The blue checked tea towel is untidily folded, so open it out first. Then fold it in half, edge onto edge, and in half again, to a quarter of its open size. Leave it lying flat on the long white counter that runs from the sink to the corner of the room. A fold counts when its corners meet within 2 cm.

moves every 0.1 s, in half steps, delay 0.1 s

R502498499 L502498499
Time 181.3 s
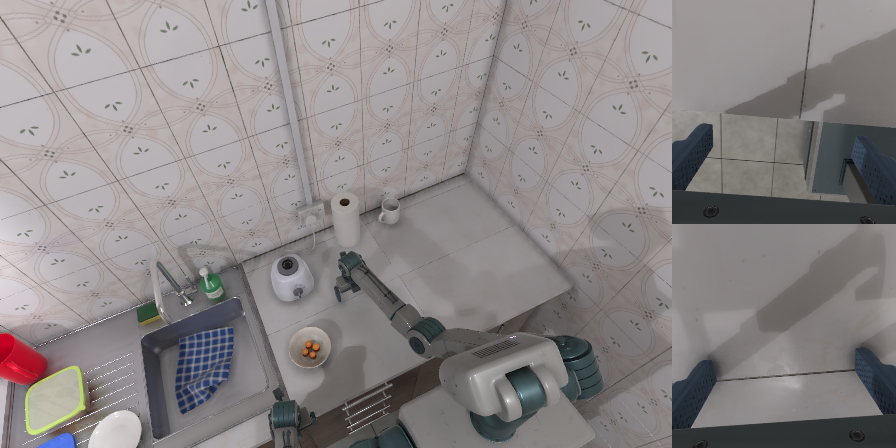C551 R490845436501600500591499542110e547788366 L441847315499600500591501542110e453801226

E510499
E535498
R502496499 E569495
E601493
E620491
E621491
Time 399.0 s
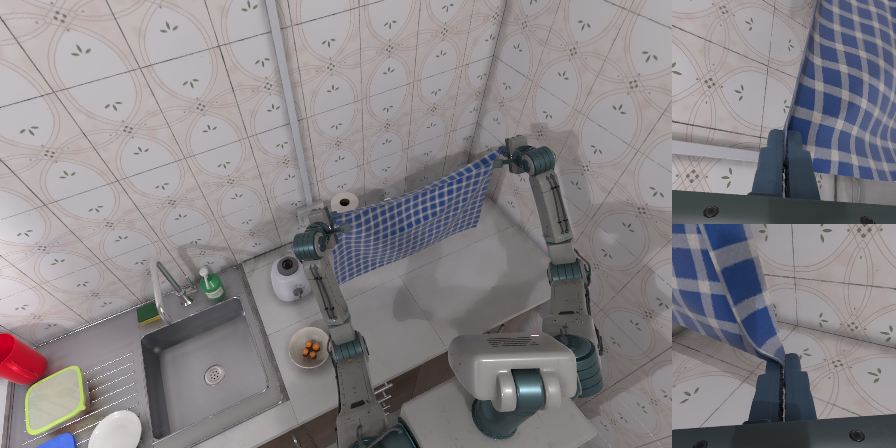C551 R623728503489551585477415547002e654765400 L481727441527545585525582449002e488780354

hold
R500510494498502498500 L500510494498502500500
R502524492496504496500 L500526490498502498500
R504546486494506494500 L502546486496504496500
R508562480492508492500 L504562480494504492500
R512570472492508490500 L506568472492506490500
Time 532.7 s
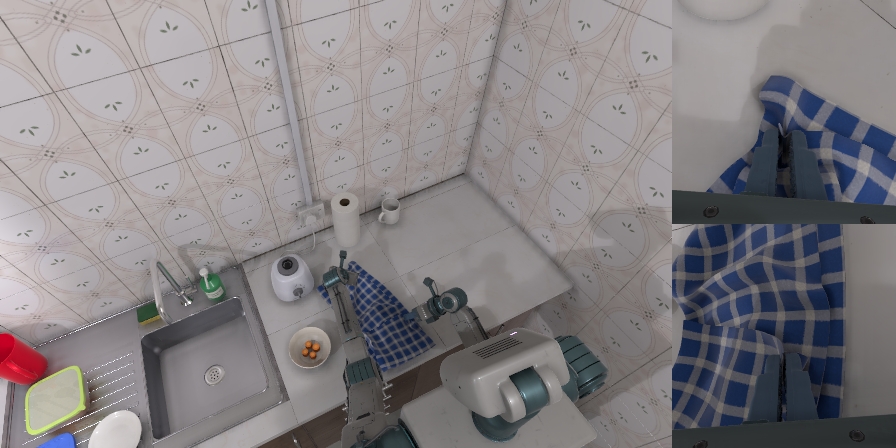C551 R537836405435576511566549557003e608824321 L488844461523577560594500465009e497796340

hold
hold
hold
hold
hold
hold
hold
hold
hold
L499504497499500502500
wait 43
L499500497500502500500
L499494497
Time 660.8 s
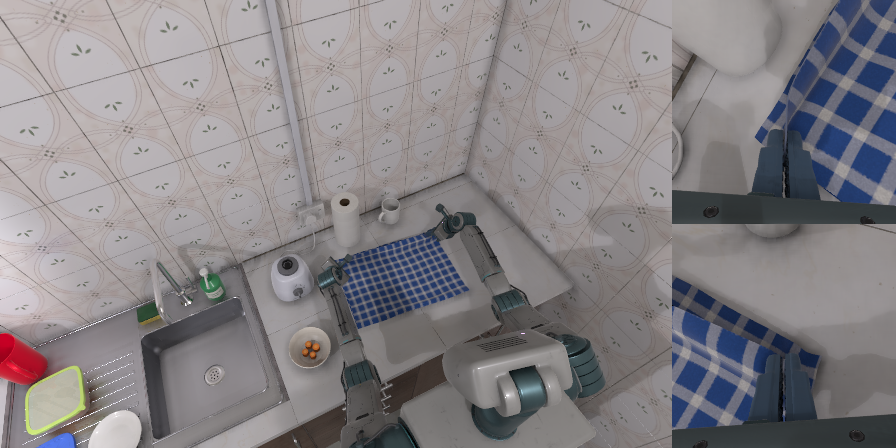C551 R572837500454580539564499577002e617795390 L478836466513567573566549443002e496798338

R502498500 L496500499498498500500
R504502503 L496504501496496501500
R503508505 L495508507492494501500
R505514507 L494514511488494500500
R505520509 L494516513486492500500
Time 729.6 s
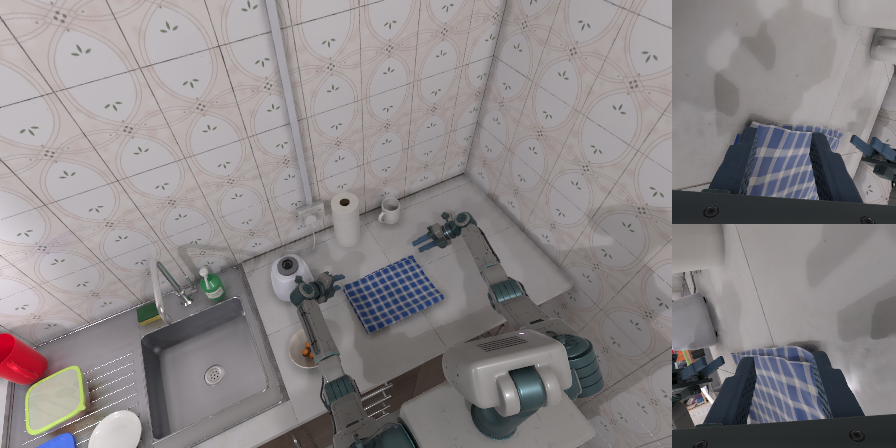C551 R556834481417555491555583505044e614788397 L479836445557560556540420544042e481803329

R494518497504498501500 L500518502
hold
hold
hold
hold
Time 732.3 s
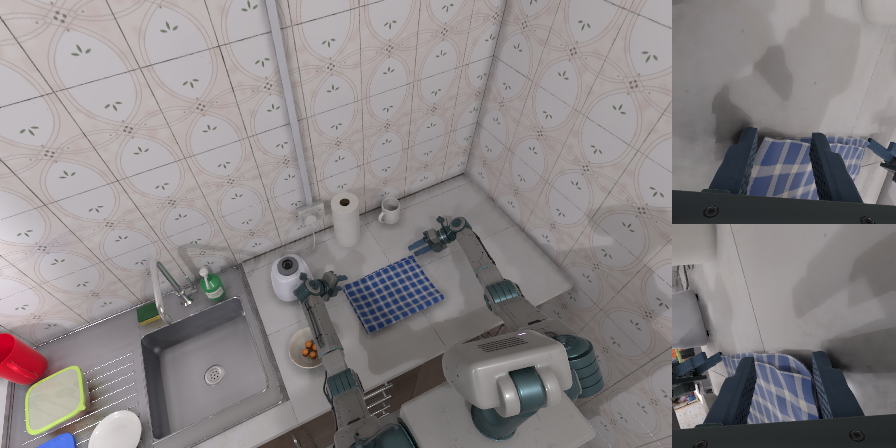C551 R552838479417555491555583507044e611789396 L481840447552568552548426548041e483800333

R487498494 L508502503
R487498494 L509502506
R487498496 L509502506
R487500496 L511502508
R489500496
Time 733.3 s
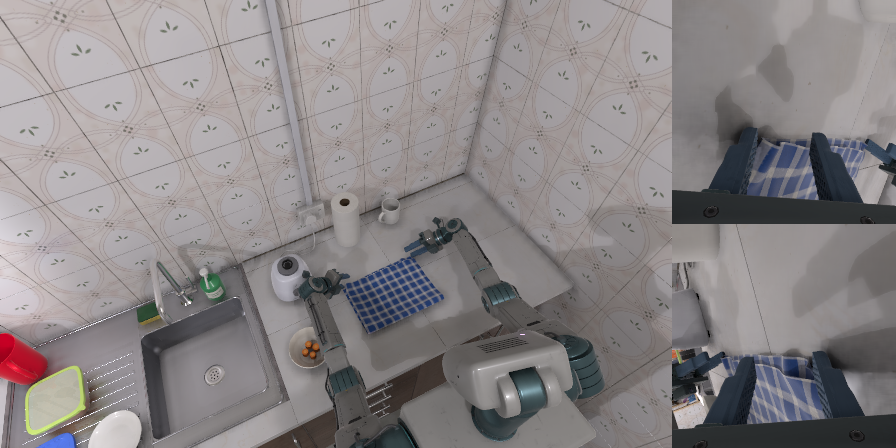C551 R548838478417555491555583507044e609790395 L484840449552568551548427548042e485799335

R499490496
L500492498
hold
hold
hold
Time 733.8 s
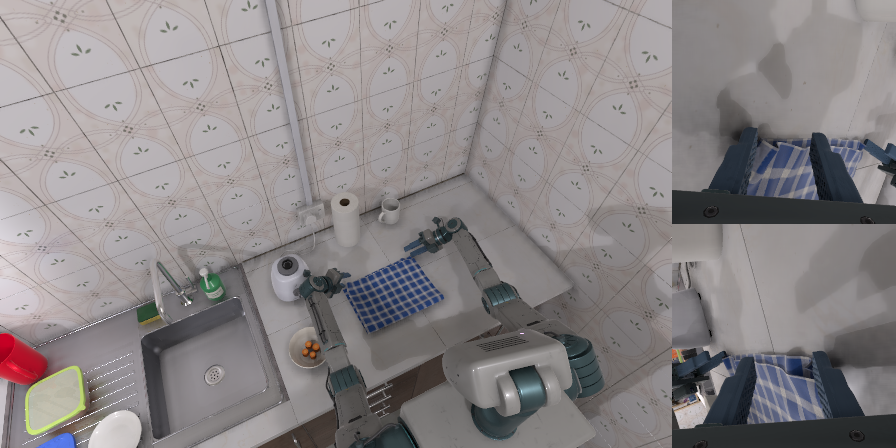C551 R548837478417555491555583507044e609791394 L484840449552568552548427548042e485799335

hold
R500496498 L498494498
R502496498 L499490496
R506496499 L497488495
R510496500 L495488493
R514496500 L492488490
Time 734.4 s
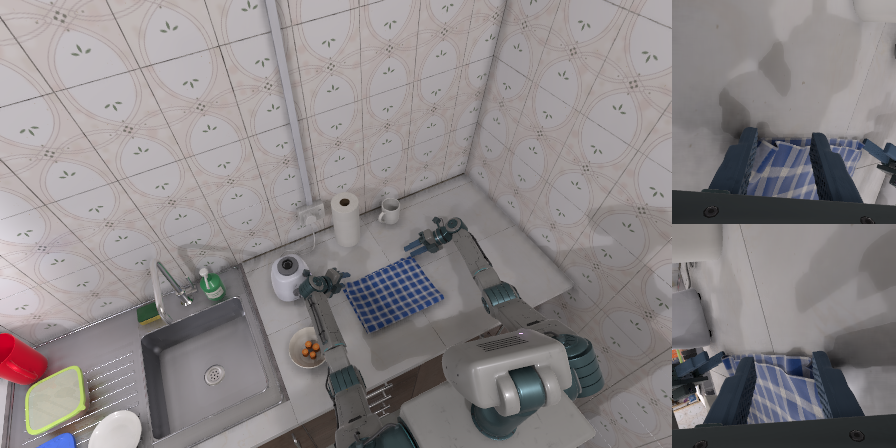C551 R548837478417555491555583507044e609790395 L484838449552568552548426548042e485799335

R514496502 L490490490
R516496503 L488492488
R516496503 L488492488
R516494501 L488494488
R516492501 L488494488
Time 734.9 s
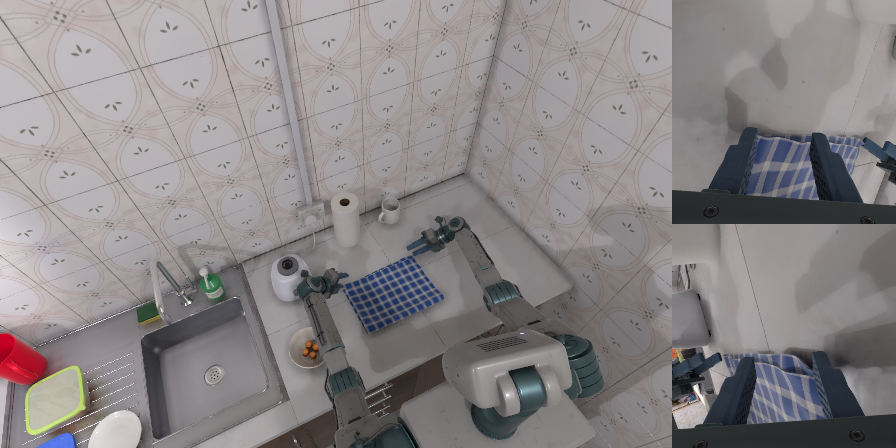C551 R551837479417555491555583507044e611789396 L482837448552568552548427548042e484800334

R516490501 L488494488
R514488500 L490494488
R512488500 L492494490
R509490497 L493496493
hold
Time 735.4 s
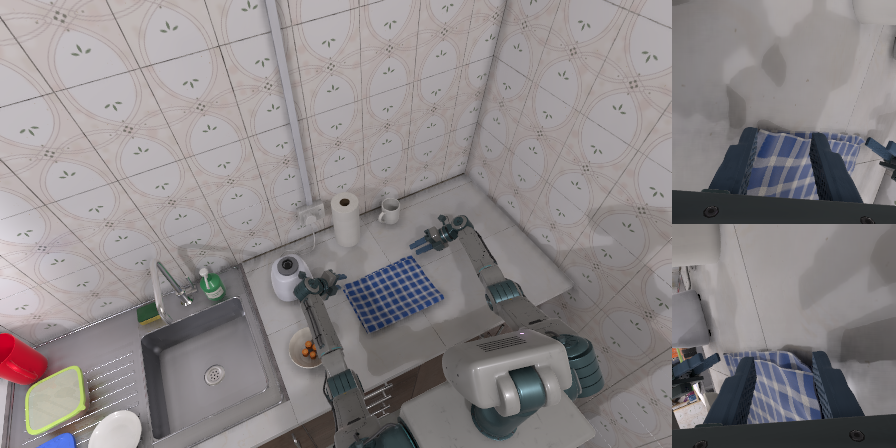C551 R554836480417555491555583507044e613789396 L480837446552568552548426548042e483801332

R503494496
hold
hold
R504494491 L499490494497496495505
R511492482500498500500 L498482489492492490503
R522488469500494500500 L497470481485484483500
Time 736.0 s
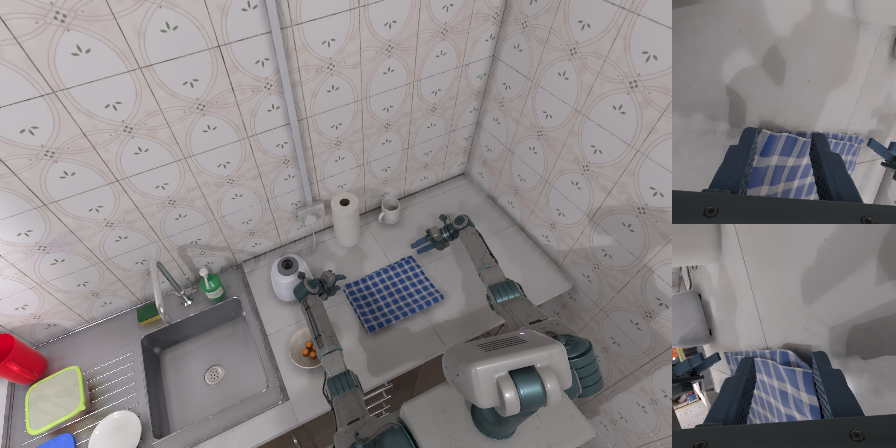C551 R555836480417555491555583507044e614789395 L480836446553568551546426550042e482801332

R530484459500492500500 L496462475481480478505
R533482451500492500500 L499462471478476474500
R534484445500492500500 L501470472477474471503
R530488442500492500500 L505480474475474471500
R529492440500492500503 L506486479473474471509
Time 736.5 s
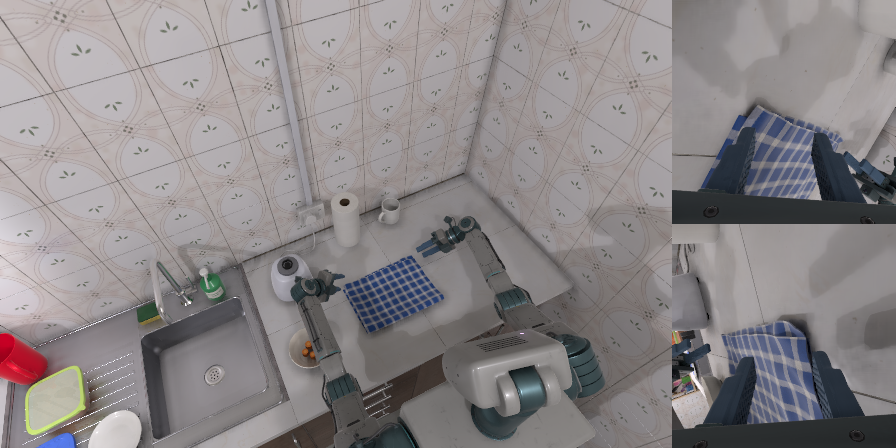C551 R561833472418555487554583509044e621795389 L480831441556566551527428564047e482803329

R529496438500492500500 L507490481473476471500
R527496438500492500500 L509494481473476471503
R530498436500492500500 L509496481473476471500
R528496436500492500495 L511496484473476471503
R527496438500492500500 L511494484473476471500
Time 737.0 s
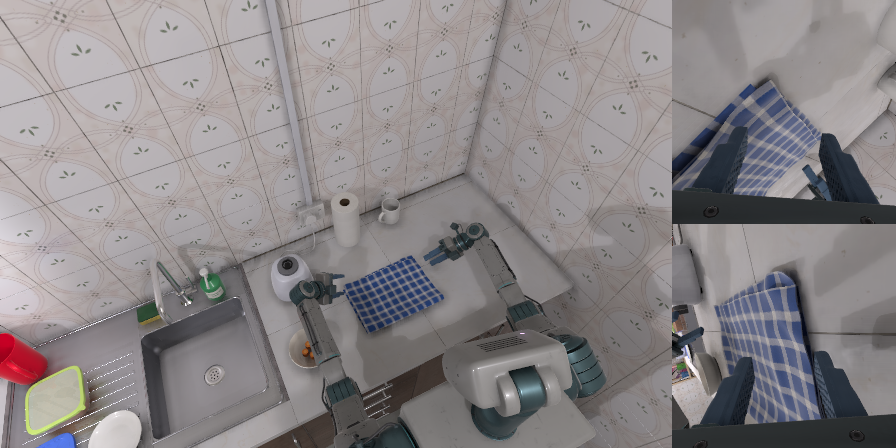C551 R567833460419556483554583512047e630801380 L482830438560563548499440580060e482805327

R527496440500492502500 L513494484471478470503
R527496442500492502500 L511496484470478472500
R525498441500492502500 L511496484470478472503
R520498443500492500500 L511498484470476472500
R518498444500492500500 L511500484470478472503
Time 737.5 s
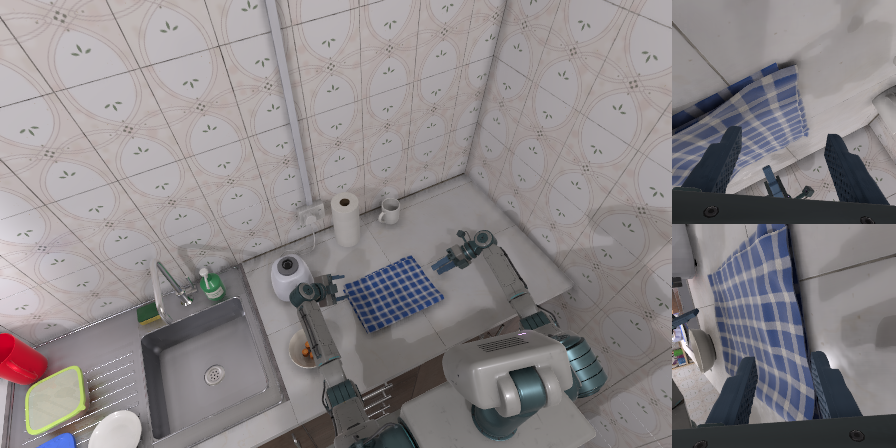C551 R572833449419555479553583515042e639804372 L484829435565560546476459588066e482805326

R518500446 L513504484470478472500
R517502448500494500503 L513508484470480472503
R517504452500494500500 L513512484468480472500
R515504452500494500500 L513514484468480472503
R514506454500494500500 L513516486468478474500
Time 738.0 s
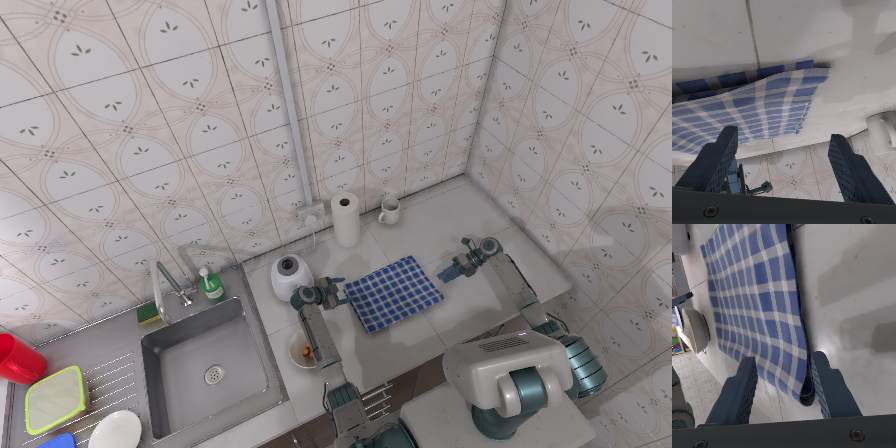C551 R576834440420555476553583517045e645805365 L487831433570557543458483589075e482806324

R512506455500494500495 L511518486470478474500
R511506461500494500500 L510516488474482477500
R508506469 L508512491479486482500
R504504478500496500505 L503508494486492487500
L501504496493496495505
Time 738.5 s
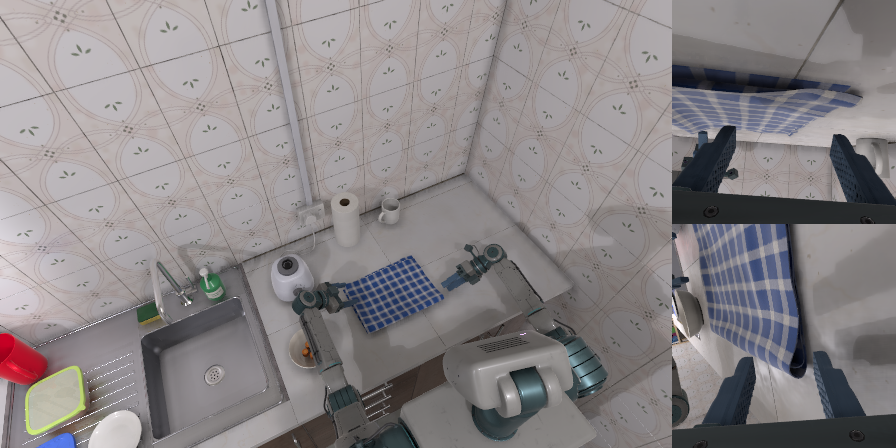C551 R578836433421555473552583519040e649806361 L489834431573554542448504585075e483807323

hold
hold
hold
R500496498 L501496496500500500505
L500496498500500500505
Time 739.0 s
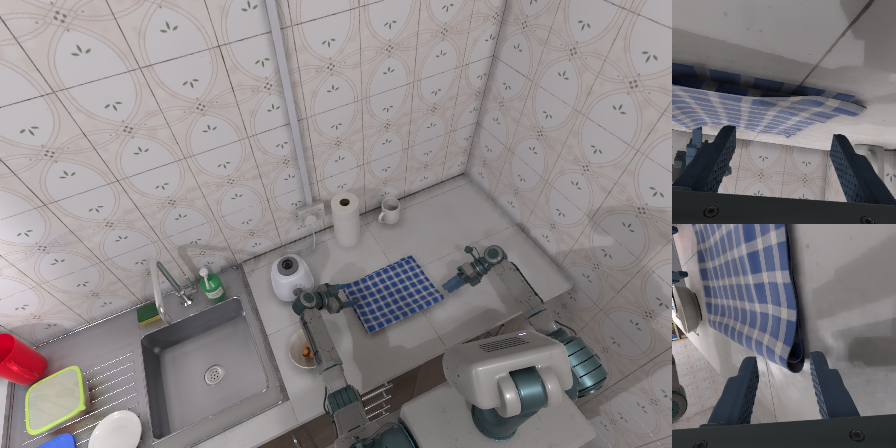C551 R578836432421555473552583519040e649806361 L489834431573554542447506584080e483807323

L500496498500500500497
hold
hold
hold
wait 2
R499492496507502497505 L504494491500500500495
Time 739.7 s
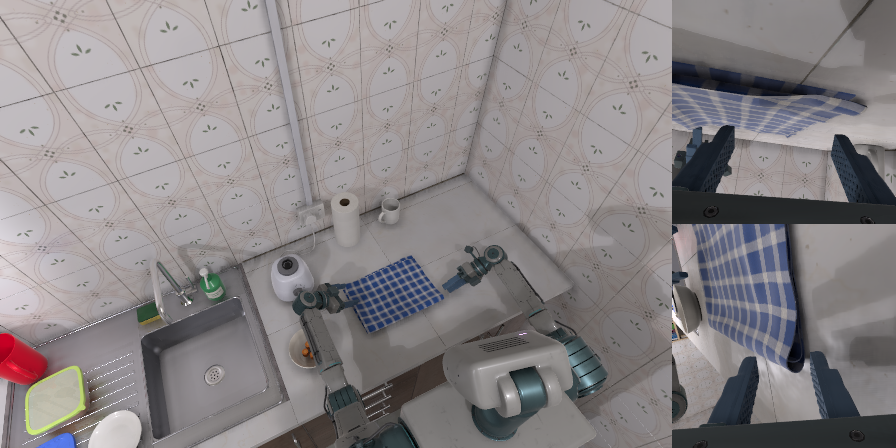C551 R578836433421555473552583519040e649806361 L489834431573554542447506584077e483807323

R497486495513504496506 L507490483500500500487
R495476495524508492500 L517484471
R493468493532510489511 L523480461502502500490
R489464492537512488500 L528478456
R487466492539512487504 L526478456502504500492
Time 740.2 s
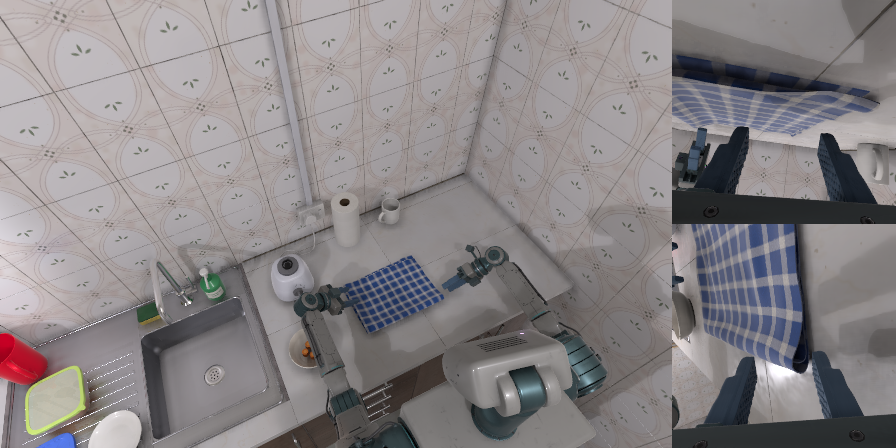C551 R577832432423562485557577529051e655805356 L493832426573554542447506585054e486810319

R483472493541512487500 L528482454
R481478493541512485506 L528486456502504500491
R479486492540512483500 L530492455
R478490488536512480506 L531494453502504500492
R474492487535512476500 L531496453
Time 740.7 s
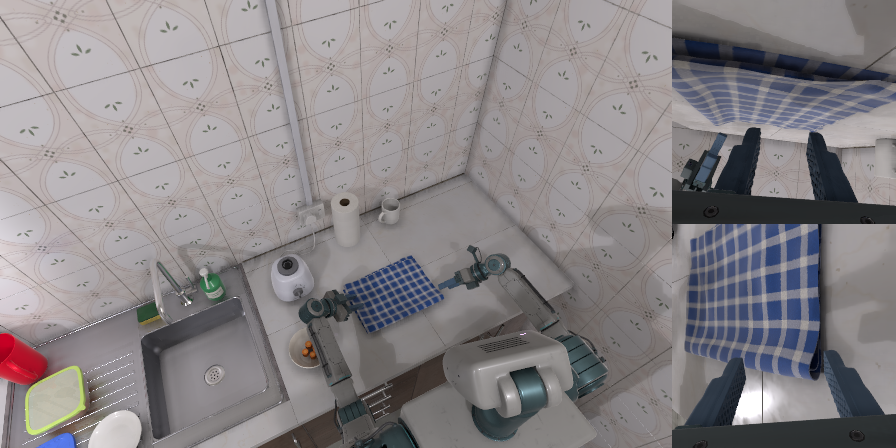C551 R575829431429570506566563541068e658806349 L498830419574554541449505586029e492814312

R470494485533512473506 L531498451500504502492
R466496484533512473500 L531500453
R464496484533512473506 L530498455500502502492
R462496483533512473500 L530498455
R462496483533512473507 L528498456502502502496
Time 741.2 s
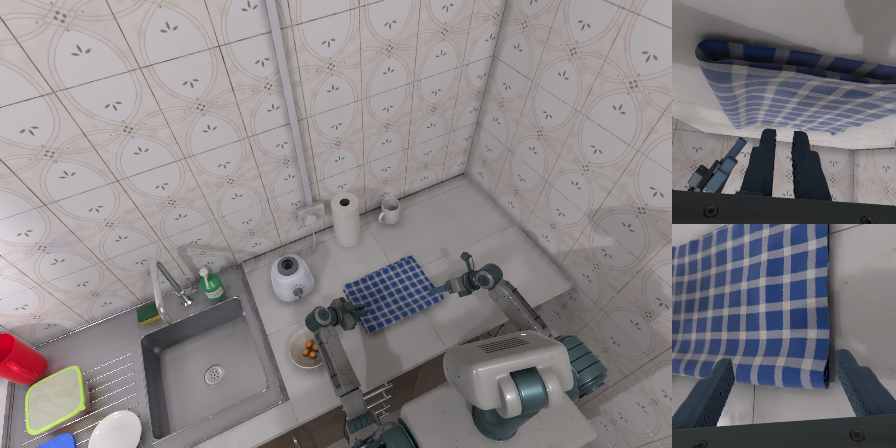C551 R568829428444577530579538548080e646814339 L505830410574555540450504587013e499817306

R464502484530514469500 L524502457
R466508484526514466506 L521506461502504502500
R466516484521514463500 L519512463
R466524484519514463504 L518516467502502502494
R470524487516512468500 L515516472500502502500
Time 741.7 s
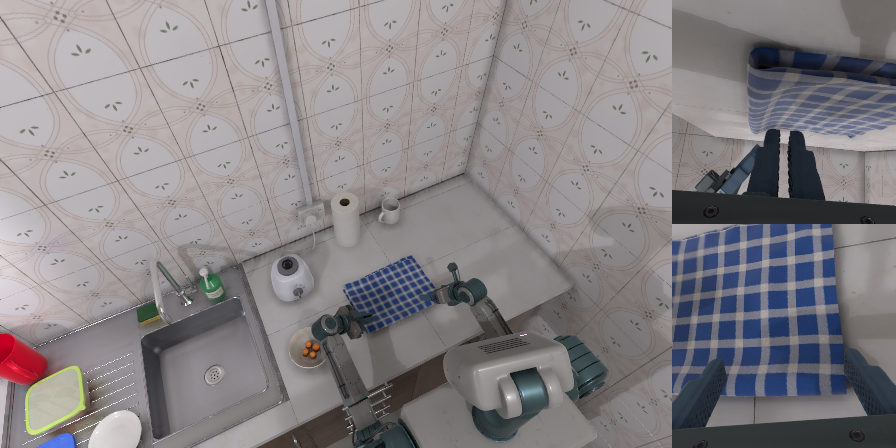C551 R561831426465580548588512545097e620823325 L509832402573556539451503587000e504819299

R478522488513510474500 L512512478
R487514492507506483500 L509508485500502502500
R495506495504504491500
R498502498
hold
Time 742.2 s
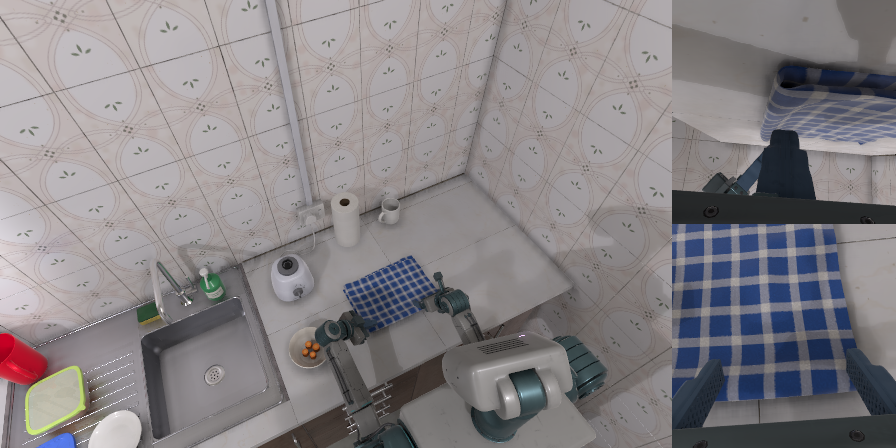C551 R558835424477581554591499541097e605824317 L511834400573556538452502588000e507820297

L500498498
hold
hold
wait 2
R502498500
hold
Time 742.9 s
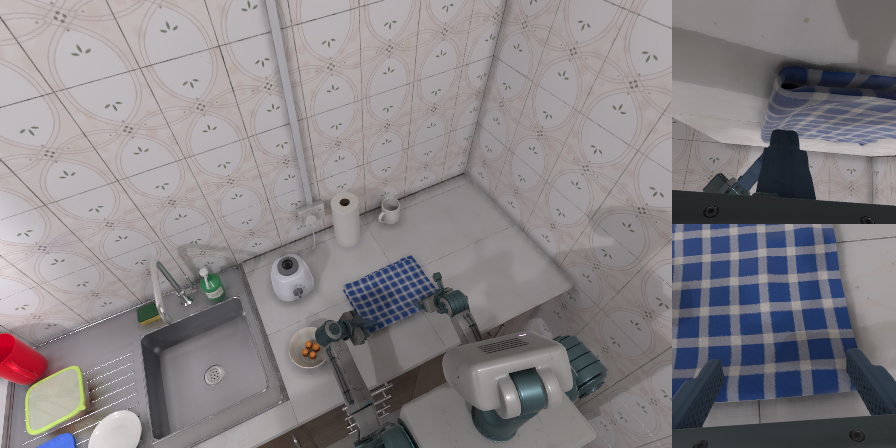C551 R558835424477581554591499541097e605824317 L511834400573557538452502588000e507820297

hold
R500498498
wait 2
R498502500501500496500 L499504494
R498508500503500494500 L499512492
R496514499503500494500 L499520492
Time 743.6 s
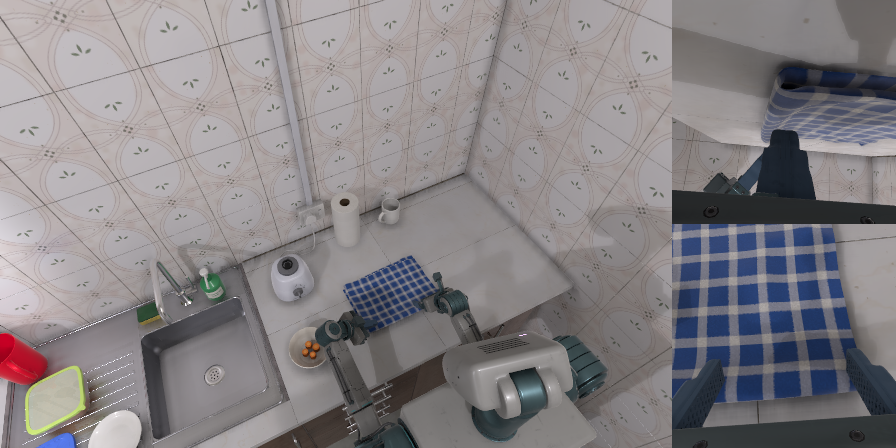C551 R558836425478581555591497541097e604824317 L511835399573557538452502588000e506820297

R498518498 L499524496
R499518496 L500522498
R500518498 L500520498
R501514496 L501514496
R501510496 L501510496
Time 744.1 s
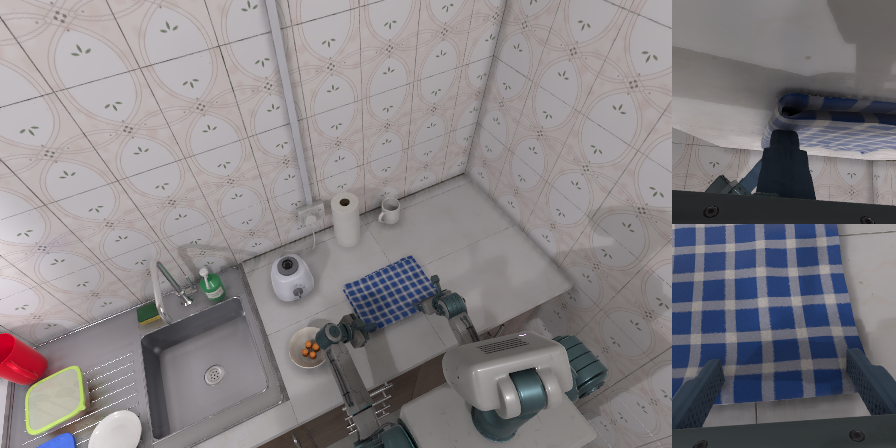C551 R558839424479581555591496541097e603823315 L511839399573557538452502588000e506820296

R503504494 L501506494
R503502494 L503504492
R503500492 L504502491
R503500492 L506500491
R504498491 L504500489
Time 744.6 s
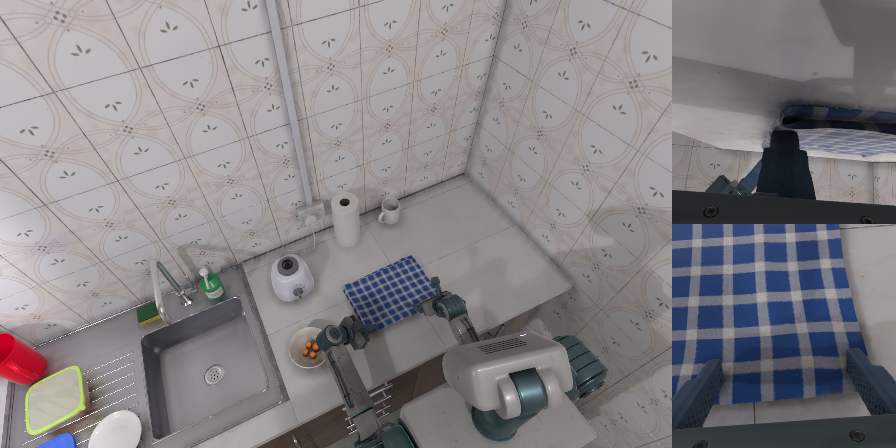C551 R559840424479581555591496541097e604823314 L511840398573556538452502588000e507821294

R503498492 L504502489
R503498492 L504500491
L503500492
hold
hold
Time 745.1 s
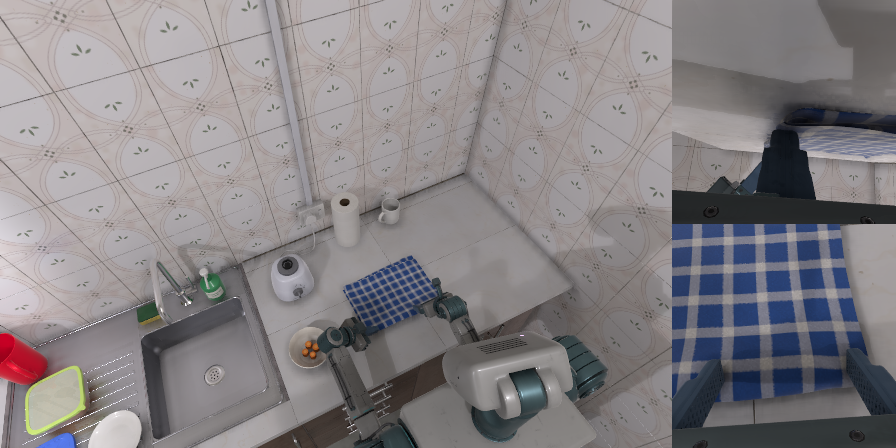C551 R559840423479581555591496541097e605823313 L512840397573557538452502588000e508821293

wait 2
R500496500
R500494502
R497494506
R497494508
R494496509
R496496509
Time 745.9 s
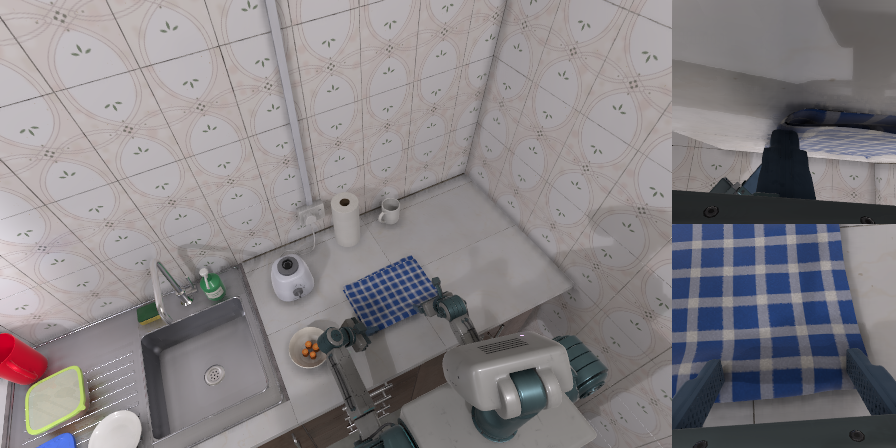C551 R559840424479581555591496541097e604823314 L512840397573557538452502588000e508821293

R497498508
R499500506500500502500
R500502502
R500504500499500504500
R501504496
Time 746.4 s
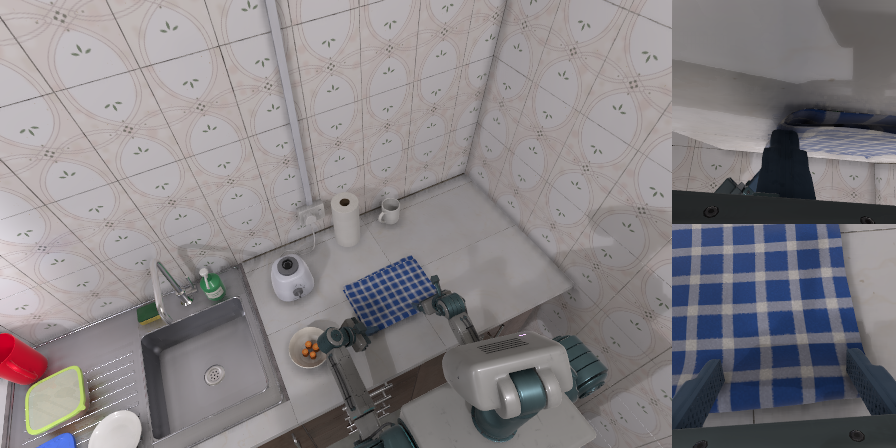C551 R558840425478581555591496541097e604824316 L512840397573557538452502588000e508821293

R501504494
R501502492
R503500492
R503500492
R504498491
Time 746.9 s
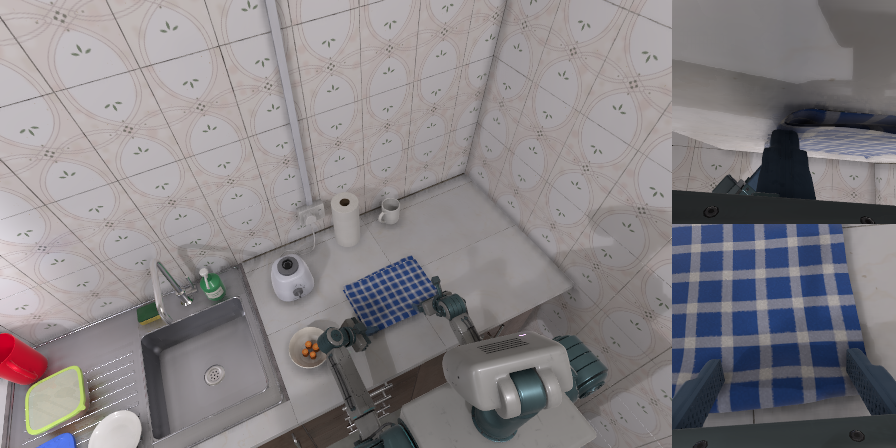C551 R558841424478581555591498541097e605824315 L512840397573557538452502588000e508821293

R504498491
R504496491
R503498492
hold
hold
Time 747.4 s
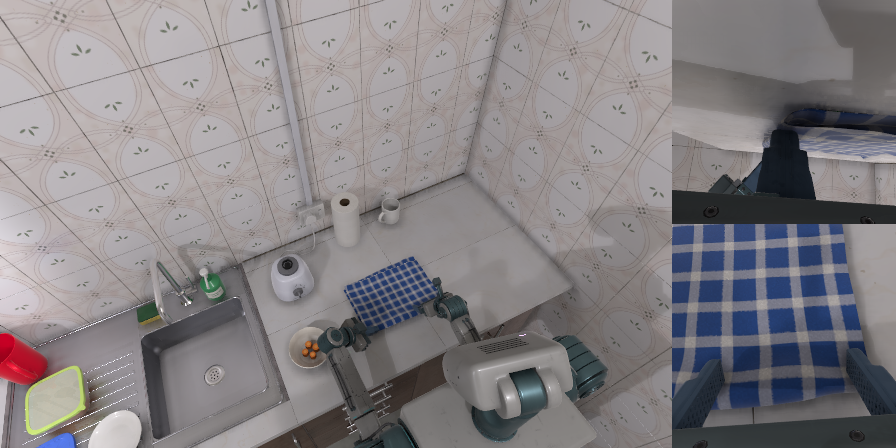C551 R559841423477581555591498541097e606823313 L512840397573557538452502588000e508821293

R501498496
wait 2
R501488496
R503478496
R502462500
R502454502498496500497
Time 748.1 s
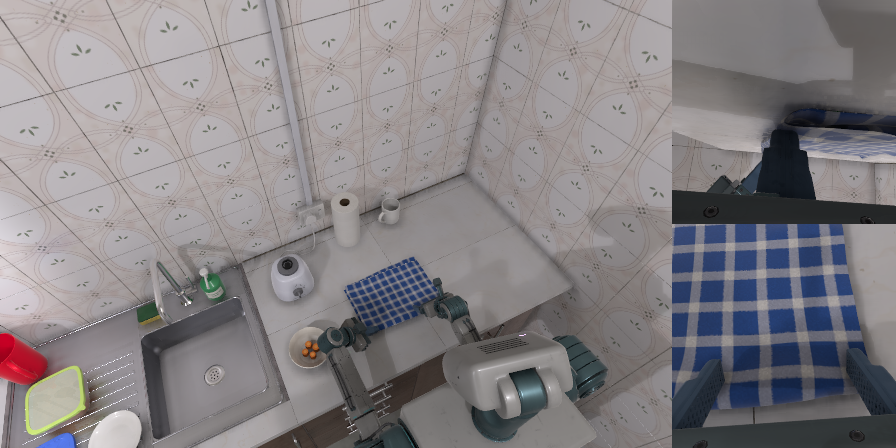C551 R559840423477581555591498541097e606824314 L512840397573557538452502588000e508821293

R499458506500484502500
R497470508500470502500 L500498498
R498482510502460502508
R504486511502454502500
R510488514502452502500
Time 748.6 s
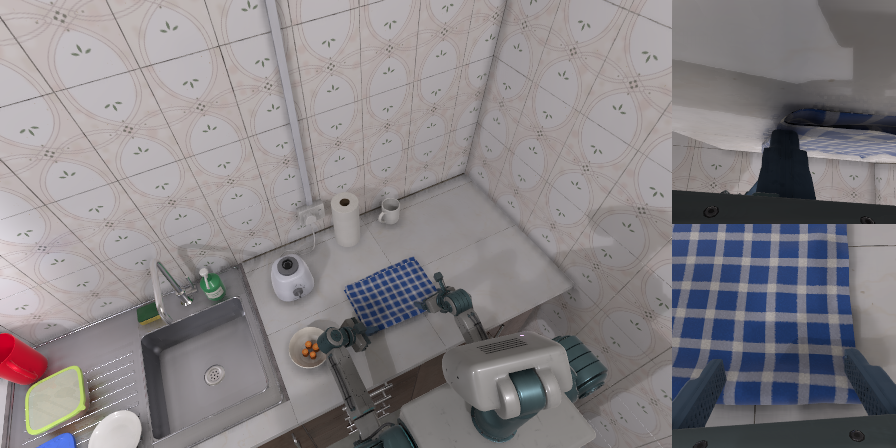C551 R559833424468580550582498557094e614824322 L512841397573557538452502588000e508821293

R512488514502452502500
R513490517502452502500
R515492517502452502500
R517494517502454502500
R517494517502454502503
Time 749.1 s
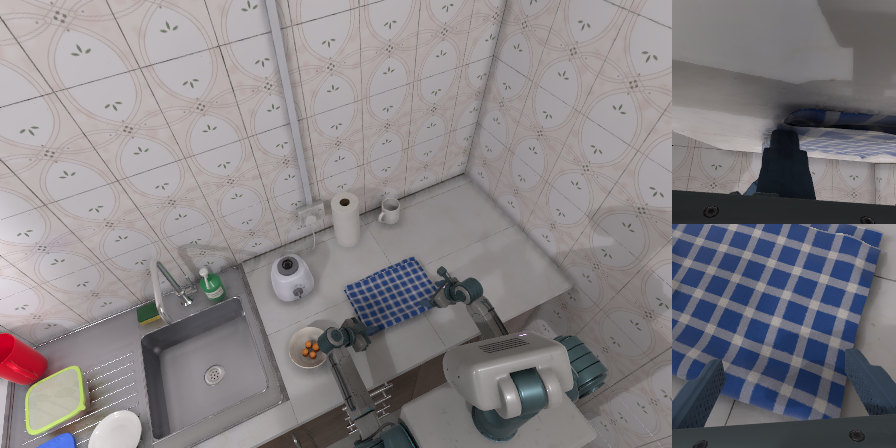C551 R562832428452580538560498580095e630820334 L512841397573557538452502588000e508821293

R515494517502454502500
R513494517502452502495
R512494514501452504500
R512496514501452504500
R510498514501454504500
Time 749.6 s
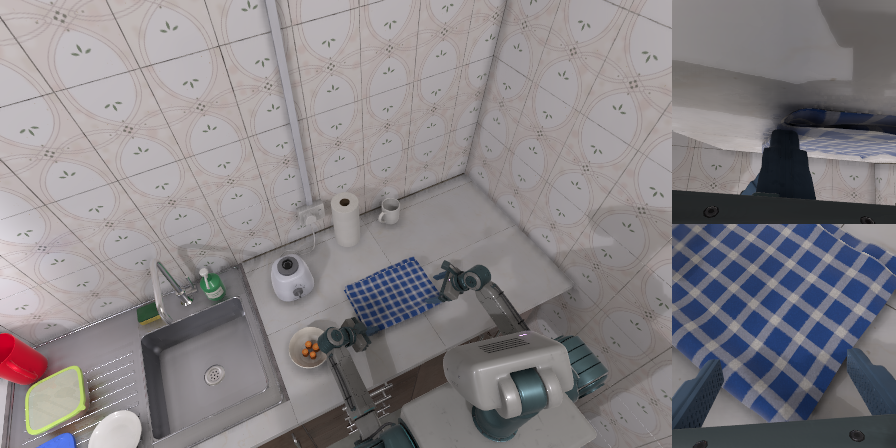C551 R564832431443579523535499593093e640815345 L512841397573557538452502588000e508821293

R510500514501454504500
R508500514499454504500
R508502514499454504500
R508502514499452506503
R510504514501452506500
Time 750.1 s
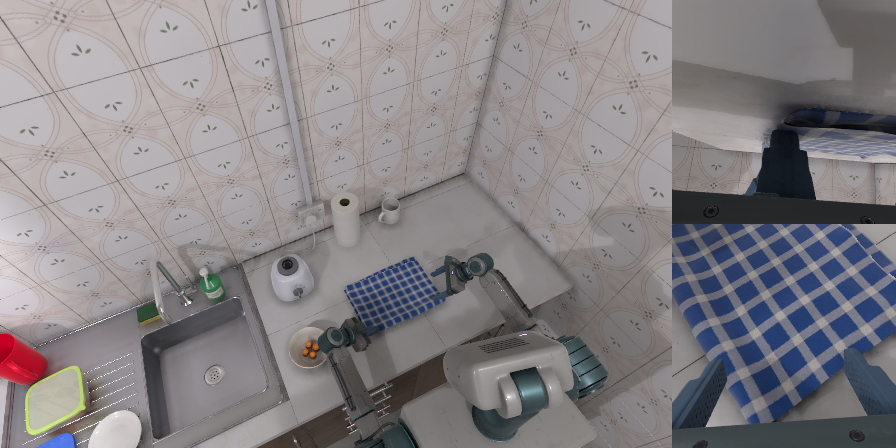C551 R566833434436577502502499600093e641812355 L512841397573557538452502588000e508821293

R510504514501452506500
R510504514501454504500
R508504512502460502503
R505504507502468502494
R504502503
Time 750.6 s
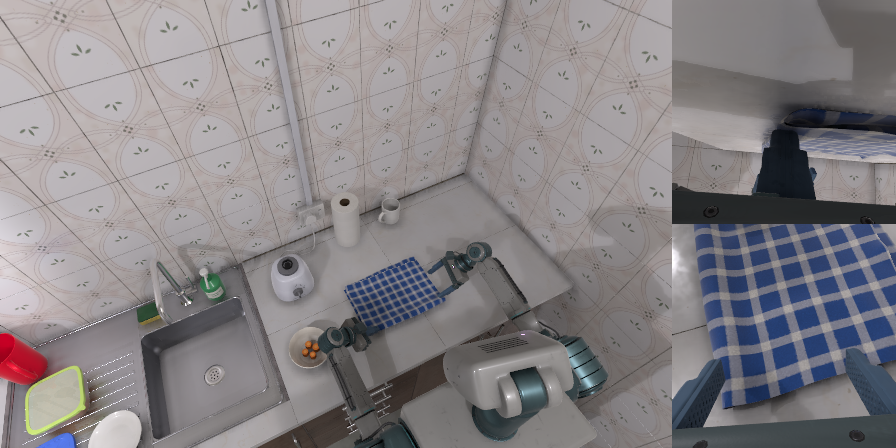C551 R568834437435574483473498596096e636809364 L512841397573557538452502588000e508821293

hold
R500498498500496500504
hold
hold
hold
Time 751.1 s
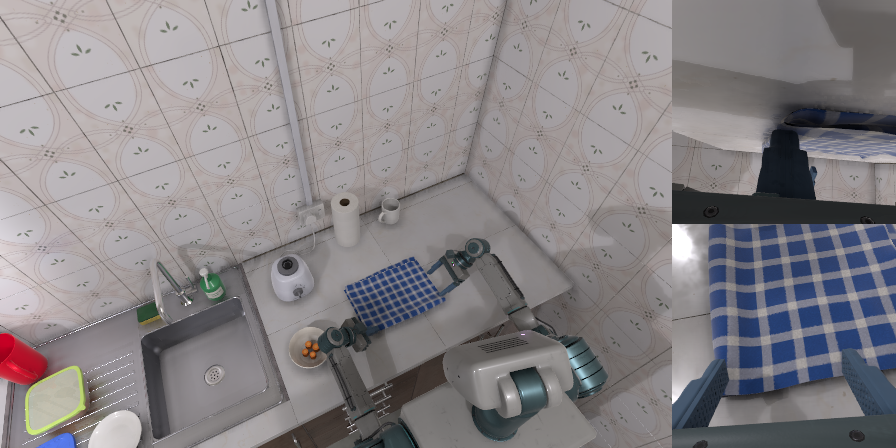C551 R569835437436574480469498595090e635809366 L512840397573557538452502588000e508821293

hold
hold
R497496495
R495498491
R492500486
R491502484
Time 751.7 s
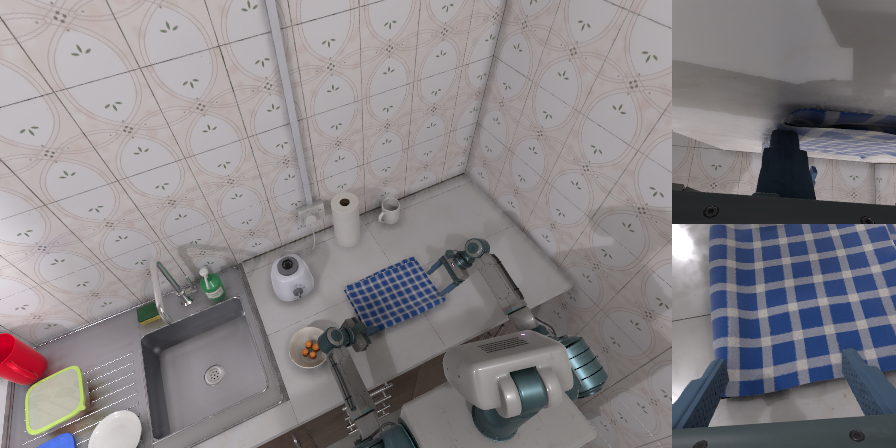C551 R568835437436574480469498595090e635809365 L512841397573557538452502588000e508821293

R489502482
R489502484
R491504484
R492506486
R496508487
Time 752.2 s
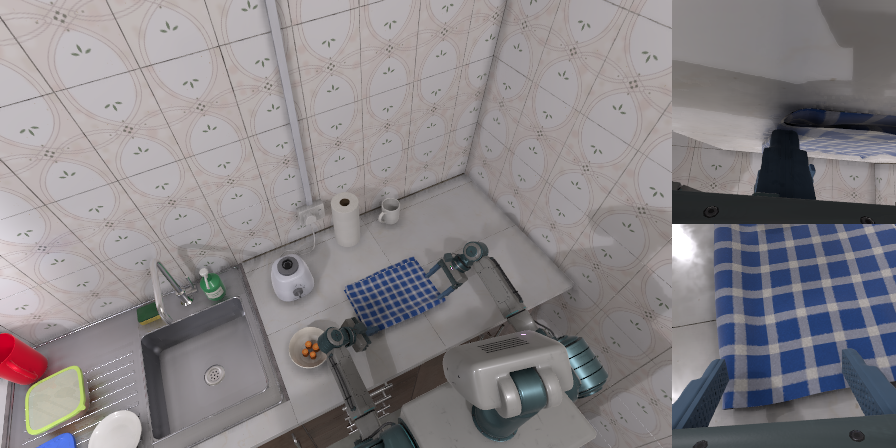C551 R566836434436574480469498595090e635810363 L512841397573557538452502588000e508821293

R496510489
R498512489
R499512494
R498512500
R495508505
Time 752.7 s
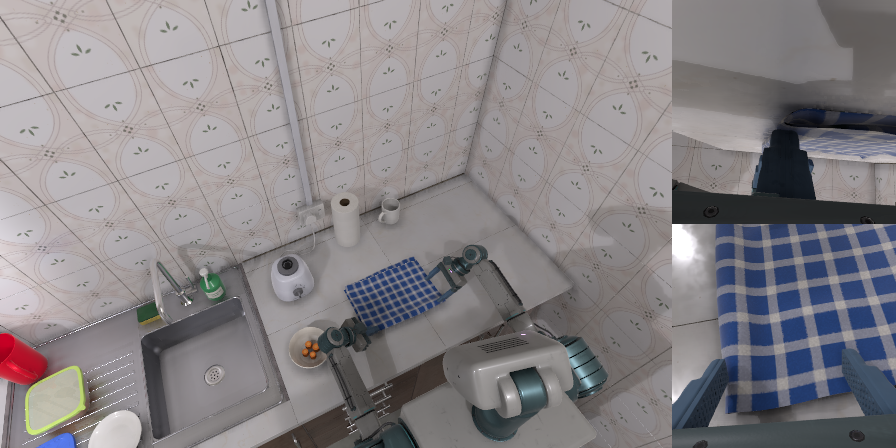C551 R566839433436574480469498595090e634811361 L512840397573557538452502588000e508821293

R492506511
R492502513
R494500511
R494498509
hold
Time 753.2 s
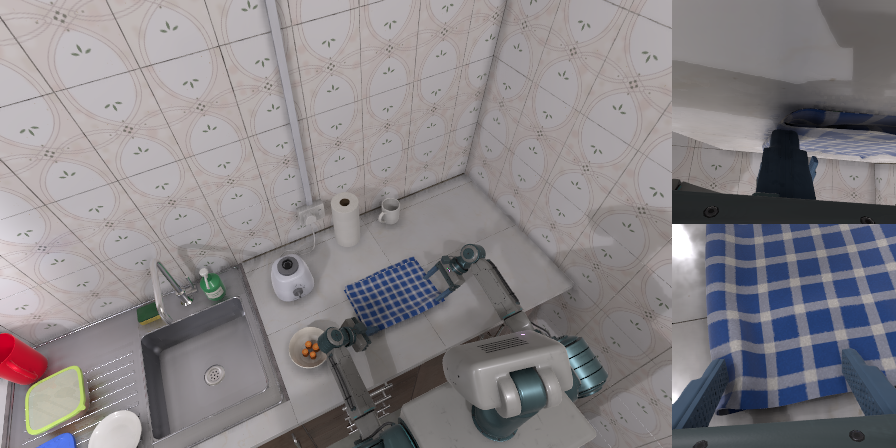C551 R565840435436574480469498595090e632811363 L512841397573557538452502588000e508821293

R498496502
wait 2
R498498498500498500500
R496500497500496500505
R492502499500492500500
R490504498500488500500
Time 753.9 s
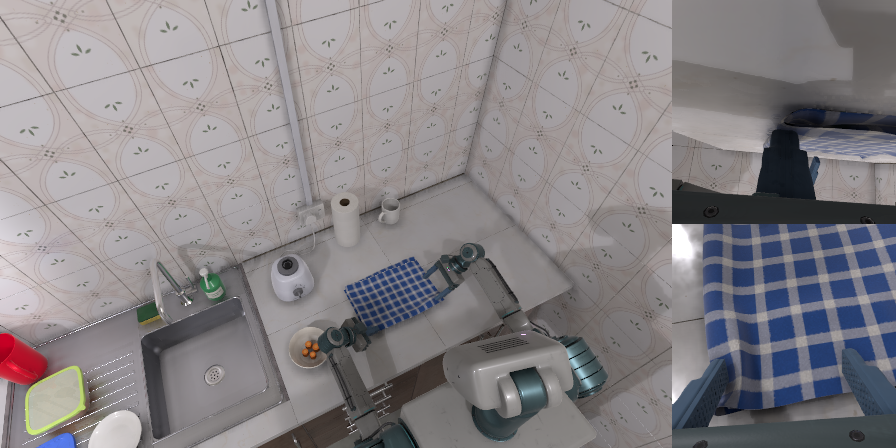C551 R564840436436574479467499594090e631811364 L512840397573557538452502588000e508821293

R491504496500486500500
R493504495500486500497
R497506495
R499508496
R501508496502496500500
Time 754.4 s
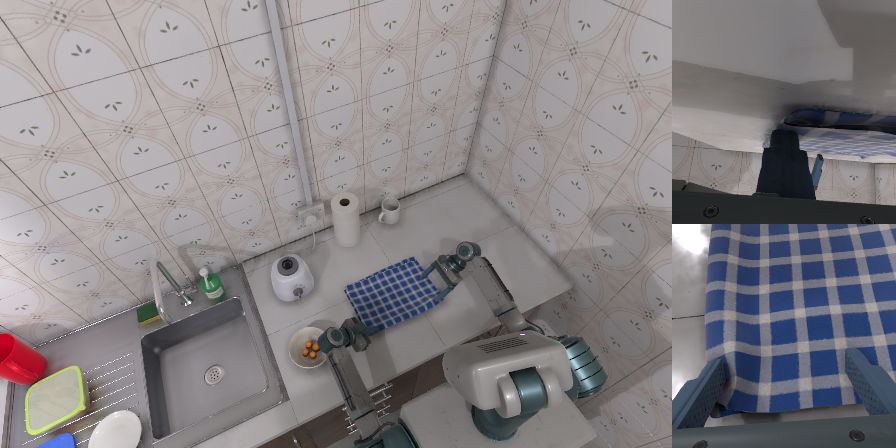C551 R563841435438574474460499592094e628811366 L512841397573557538452502588000e508821293

R500506498
hold
R498500498500500498500
hold
hold
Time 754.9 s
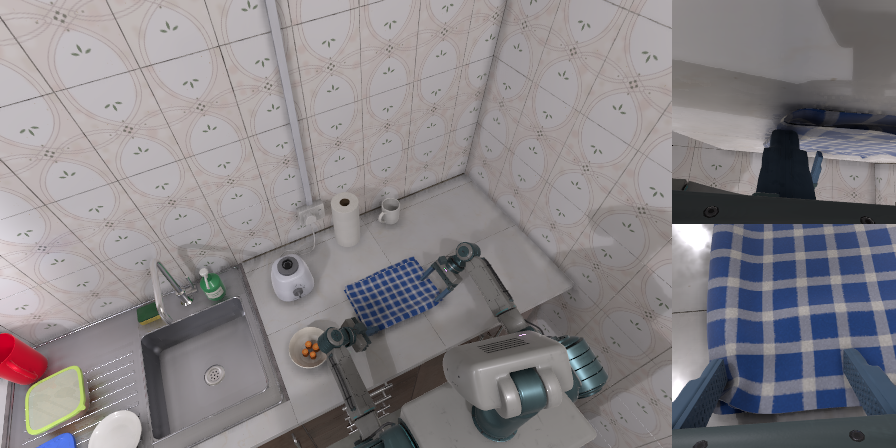C551 R563842435438574473459499591092e627811366 L512840397573557538452502588000e508821293

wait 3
R500500498
hold
R500502498
R500500498500500500506
hold
hold
